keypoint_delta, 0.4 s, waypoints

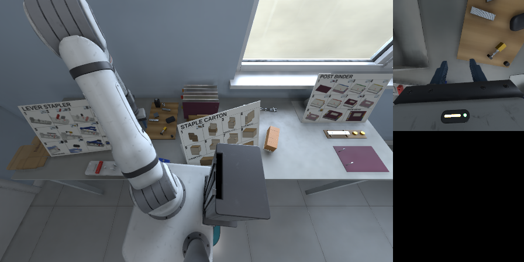R -317 691 462, 0 100 0, 96 0 27, 48. Base. Head -85 58. Camera 793, 0 85 53, 100 0 0

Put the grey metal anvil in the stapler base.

R535520602505501492499499510 E500500
